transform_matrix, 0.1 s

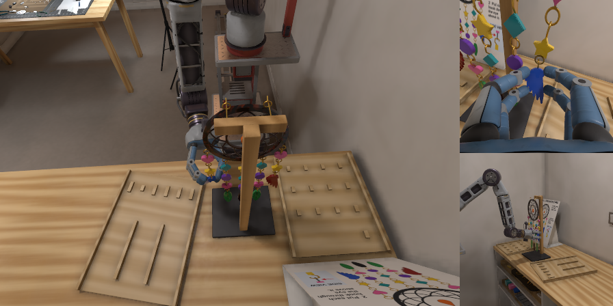R 855 -154 1006, 94 16 -29, 23 -95 23, 20, tips 19 -17 146, 18 19 146, -18 19 146, -18 -21 146. Base. Camera 1146 -105 1551, -56 1 -83, 6 100 -2
matrix: 0.238 0.235 0.942 0.855 0.282 -0.945 0.164 -0.154 0.929 0.227 -0.292 1.006; gripper: 0.020; thumb: 0.019 -0.017 0.146; index: 0.018 0.019 0.146; middle: -0.018 0.019 0.146; ring: -0.018 -0.021 0.146
base: 0.000 0.000 0.000

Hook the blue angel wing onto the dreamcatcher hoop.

matrix: 0.199 0.198 0.960 0.855 0.249 -0.957 0.145 -0.154 0.948 0.210 -0.240 1.002; gripper: 0.005; thumb: 0.019 -0.014 0.145; index: 0.018 0.014 0.144; middle: -0.018 0.013 0.144; ring: -0.018 -0.012 0.143
